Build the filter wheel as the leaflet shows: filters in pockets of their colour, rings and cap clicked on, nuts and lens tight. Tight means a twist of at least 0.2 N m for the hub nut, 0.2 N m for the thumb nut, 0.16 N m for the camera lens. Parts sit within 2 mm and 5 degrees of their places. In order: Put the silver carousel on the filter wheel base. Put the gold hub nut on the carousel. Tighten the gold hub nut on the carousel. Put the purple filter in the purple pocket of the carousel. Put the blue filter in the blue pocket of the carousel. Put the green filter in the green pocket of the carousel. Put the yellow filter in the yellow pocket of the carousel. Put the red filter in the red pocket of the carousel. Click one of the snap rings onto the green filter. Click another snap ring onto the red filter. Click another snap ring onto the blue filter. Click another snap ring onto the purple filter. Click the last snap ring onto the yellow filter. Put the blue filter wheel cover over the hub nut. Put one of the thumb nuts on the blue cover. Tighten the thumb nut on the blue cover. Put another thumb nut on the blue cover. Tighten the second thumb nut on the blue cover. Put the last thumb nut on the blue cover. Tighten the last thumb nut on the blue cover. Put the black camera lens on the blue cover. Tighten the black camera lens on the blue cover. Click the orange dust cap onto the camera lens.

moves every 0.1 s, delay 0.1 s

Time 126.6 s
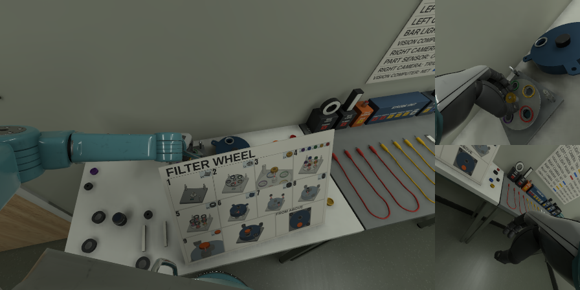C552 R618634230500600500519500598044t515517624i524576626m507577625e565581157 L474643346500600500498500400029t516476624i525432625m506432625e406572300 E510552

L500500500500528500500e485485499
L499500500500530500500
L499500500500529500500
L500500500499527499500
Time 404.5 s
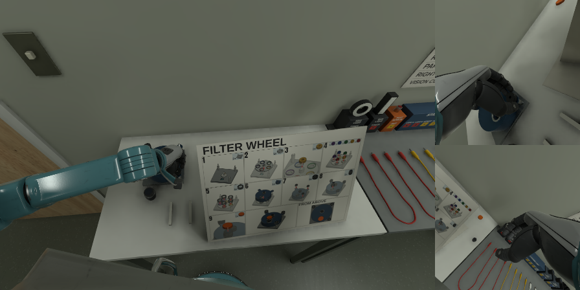C552 R626570312500600500479500598034t515522625i524572625m506571625e626567235 L468637330500600501475501403026t515474624i524433625m506433625e393585278 E510552

L500501500500509500500i500509500
L500501500500518500500t500499500i500504500m500505500
L500501500500526500500t500498500i500499500m500501500
L500501499500537500500t501493498i499501499m500502499
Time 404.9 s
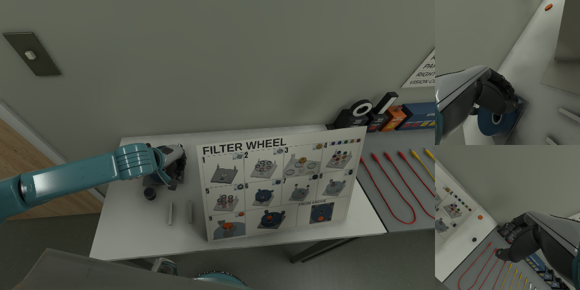C552 R626570312500600500479500598034t515522625i524572625m506571625e626567235 L468638330500600500461500408019t515471625i524438626m506437625e391582278 E510552

L500501499499546500500t501488496i499504498m500503498
L499500500499546500500i499505498m500504498
L499499501500542499500t500489497i499506498m500506498
L500499501500540499500
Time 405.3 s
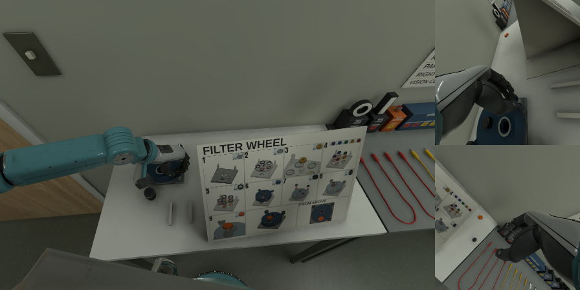C552 R627570312500600500480500598034t515522625i524572625m506571625e626567235 L468638329499600499416499446017t516469624i524437625m506437625e387571283 E510552

L500499501500541500500
L500499501500542500500
L501499500500546500500
L501499500500551500500e533503527
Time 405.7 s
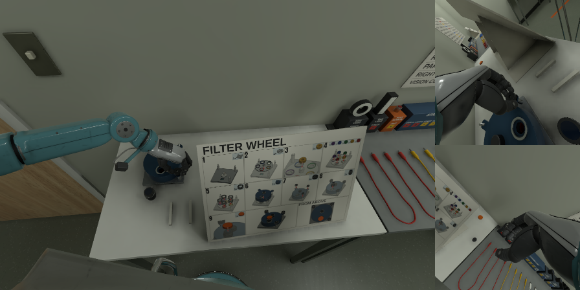C552 R626570312500600500480500598034t515522625i524572625m506571625e626567235 L468638330500600500400500503017t516469624i524437625m506437625e391569290 E510552

L501499500499555500500
L501499500499556501500
L501499500500556501500
L501499500500557501500e547493524
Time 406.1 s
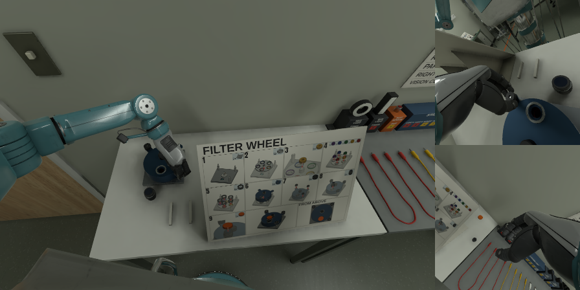C552 R626570312500600500480500598034t515522625i524572625m506571625e626567235 L468638330501600500431500572017t516469624i524437625m506437625e407570301 E510552

L501499500500557501500
L501499500500556501500
L501499499500556501500t498490498e534492511
L501499499500556502500
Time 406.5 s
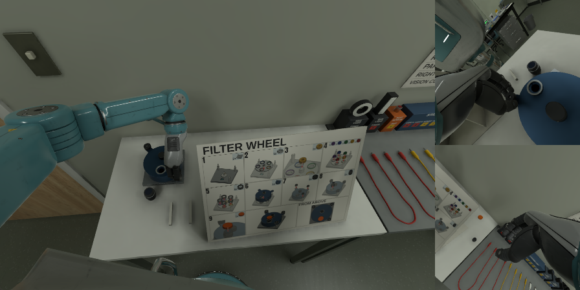C552 R626570312500600500480500598034t515522625i524572625m506571625e626567235 L468638330501600500505500600017t516469624i524437625m506437625e425568309 E510552

L502499500501557502500e521486509
L502499500501557501500e515480510
L501499499500544501500e510479508
L500499499500522501500
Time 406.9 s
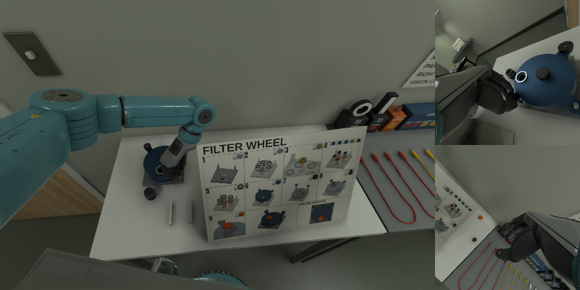C552 R626570312500600500479500598034t515522625i524572625m506571625e626567235 L468638330501600500577499564017t515469624i524437625m506437625e433562313 E510552

hold
hold
hold
hold
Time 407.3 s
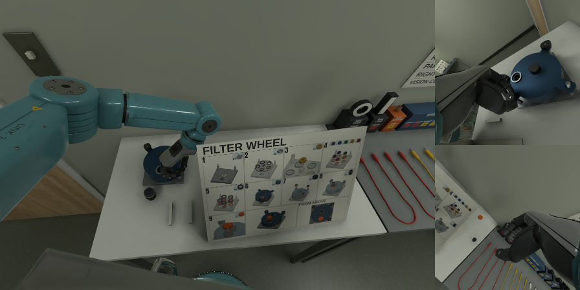C552 R627570312500600500480500598034t515522625i524572625m506571625e626567235 L468638330500600500588500548017t515469625i524437625m506437625e435559314 E510552

L501499499
L501498499
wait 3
Lt499490497
L501498499500499500500t499495499i500503500m500503499
L501498499500496500500t500501500i500499500m500499500
L500498499500488500500
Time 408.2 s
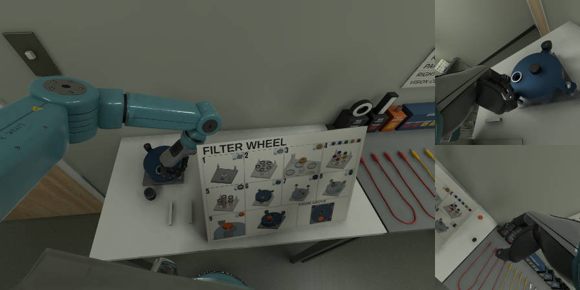C552 R626570312500600500479500598034t515522625i524572625m506571625e626567235 L468638330500600500587500549018t515470625i524437626m506436625e435559314 E510552

L500499499500479500500t500502500i500498500m500498500
L500500500500464500500t500502500i500498500m500498500
L500500501500451500500t500503500i500497500m500496500e490506497
L499500500500445500500
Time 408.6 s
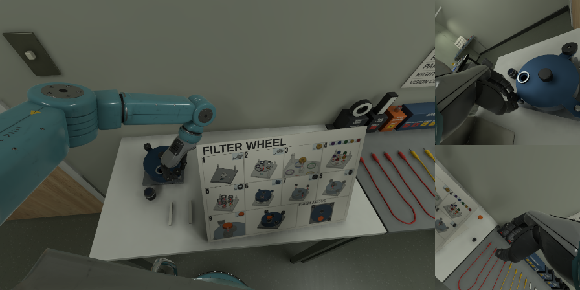C552 R626570312500600500479500598034t515522625i524572625m506571625e626567235 L468638330500600501560500580023t515472625i524434625m506434625e433561313 E510552

L499500500500444500500t500503500i500499500
L499501500500444499500t500501500e466505491
L499500501500444499500
L500500500500444499500
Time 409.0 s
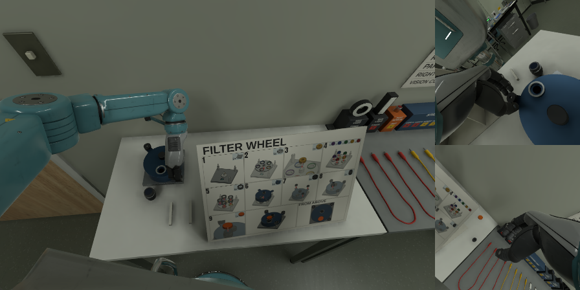C552 R626570312500600500479500598034t515522625i524572625m506571625e626567235 L468638330500600501481499598028t515475625i524433625m506432625e423564310 E510552

L500500499500444499500e452500479
L499500500500444500500
L499500500500444500500i500499500
L499500499501448499500
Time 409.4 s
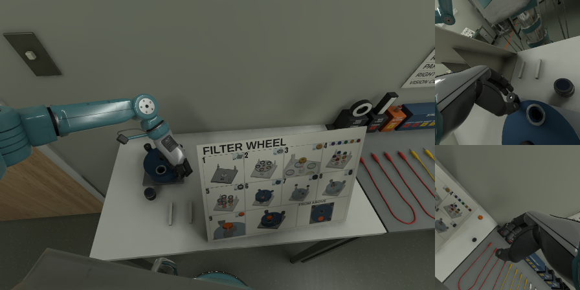C552 R627570312500600500479500598034t515522625i524572625m506571625e626567235 L468638330499600500415499552028t515475625i524433625m506432625e404564303 E510552

L499500499501453499500e469489480
L500500499501457499500
L501500499501462499500
L502500498500466499500e487506484
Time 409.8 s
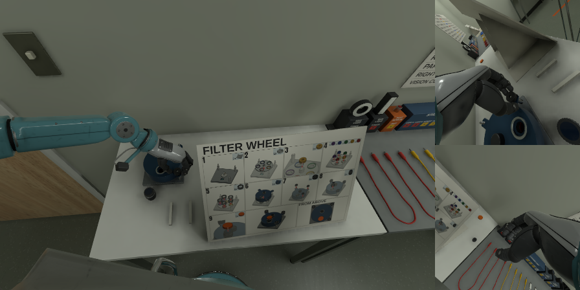C552 R626570312500600500479500598034t515522625i524572625m506571625e626567235 L468638330499600500401499486028t515475625i524432625m506432625e390560294 E510552

L502500498500466499500e490520479
L501500499500462500500e494531475
L500499500500459500500e500538474
L500500501501454500500e508541477
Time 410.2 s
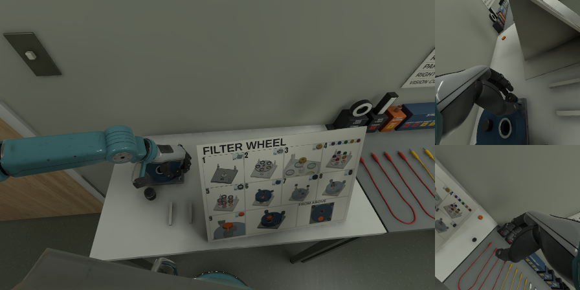C552 R627570312500600500479500598034t515522625i524572625m506571625e626567235 L468638329500600499421499438028t515475625i524432625m506432625e386567286 E510552

L499500501501448500500
L500499501501457500500
L500499500501478500500
hold
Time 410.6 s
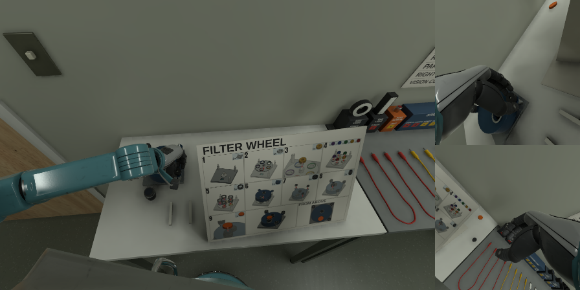C552 R626570312500600500479500598034t515522625i524572625m506571625e626567235 L468637330501600500473500404028t515475625i524432625m506432625e392582279 E510552

L500501500500499501500
hold
hold
L500500500500504500500t500493500i500506500m500506500
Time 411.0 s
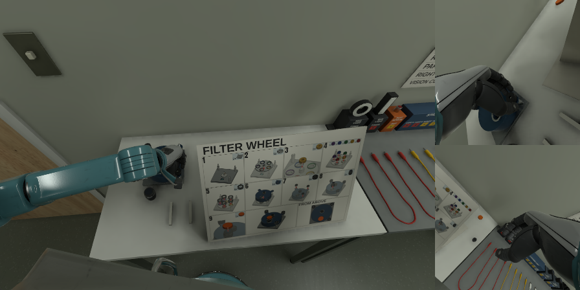C552 R626570312500600500479500598034t515522625i524572625m506571625e626567235 L468638330500600500475500403028t515475625i524432625m506432625e393584279 E510552

L500501501500509500500i500510500m500510500
L499501501500517500500i500505500m500505500
L500500500500525500500t500499500i500506500m500501500
L500501499499536500500t500493498i499502499m500502499
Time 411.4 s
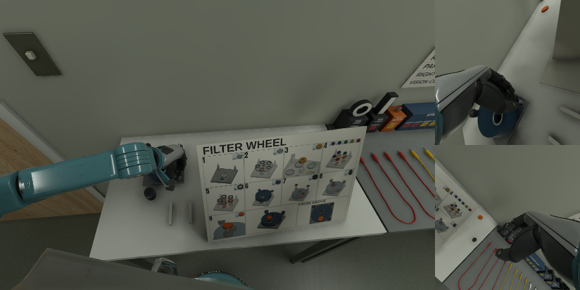C552 R626570312500600500479500598034t515522625i524572625m506571625e626567235 L468638330500600500457500410019t515471625i524437626m506437626e391581279 E510552

L500501499499545500500t501489497i499504498m500504498e488469514
L499500500500545500500t501485496i498505498m500507497
L499500501500541499500t501487496i499506498
L499500501499539499500
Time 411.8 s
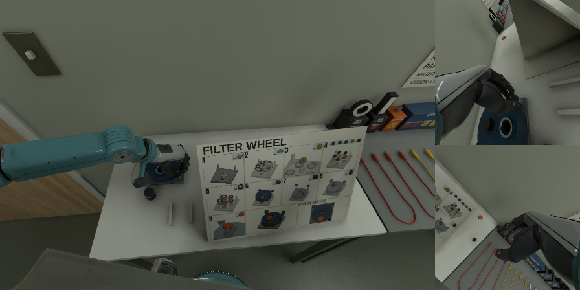C552 R626570312500600500480500598034t515522625i524572625m506571625e626567235 L468638329499600500413499451017t516469625i524438625m507437625e386570284 E510552

L500500501500539500500
L500500501500541500500
L501499501500543500500
L501499501499549500500
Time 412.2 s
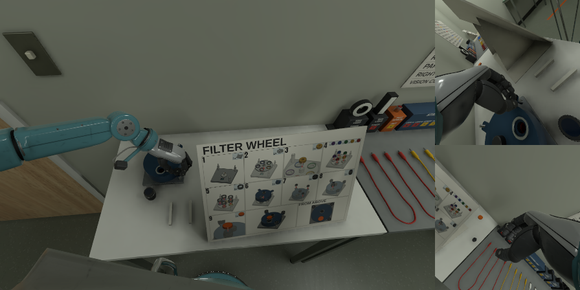C552 R626570312500600500480500598034t515522625i524572625m506571625e626567235 L468638330500600500400500507017t516469624i524437626m507437625e391567291 E510552

L501500501499554500500
L501499500500556500500e544501529
L501499500500556501500t498488497
L501499500500556501500
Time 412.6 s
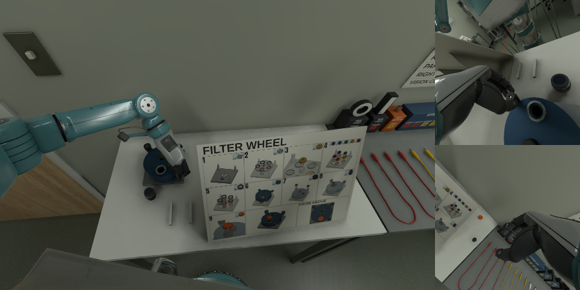C552 R627570312500600500480500598034t515522625i524572625m506571625e626567235 L468638330501600500434500575017t517469624i525437626m507437625e405569301 E510552

L501499500500556501500e546492521
L501499500500556501500
L501499500500556501500
L501499500500557501500e529493508
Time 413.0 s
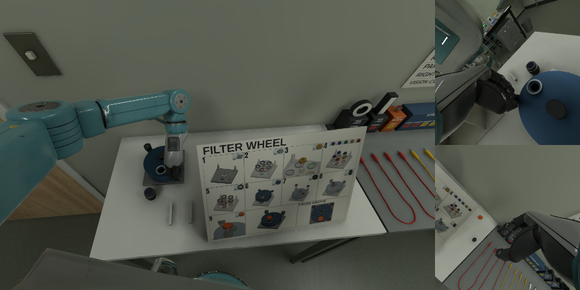C552 R627570312500600500480500598034t515522625i524572625m506571625e626567235 L468638330501600500509500600017t516469625i524438626m507437625e424567309 E510552

L501499500501557501500
L501499500501556501500e516484508
L501499500501549502500
L501499500500529502500
